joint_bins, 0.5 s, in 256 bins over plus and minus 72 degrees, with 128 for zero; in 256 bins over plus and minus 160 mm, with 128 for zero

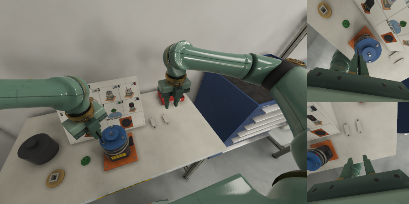R joints 85 47 -80 113 126 -118 107, 422 -202 260, 0 0 -100, -2 -100 0, 30. L joints 107 30 -111 115 119 -85 141, 391 104 230, 1 0 -100, 56 -83 1, 4. Torso joints 411. Base. Camera 120 -25 629, 66 -21 -72, -31 -95 0

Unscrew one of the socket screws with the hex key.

128 128 128 128 128 128 128 71 129 129 130 128 130 126 131 0 128 128 128 128
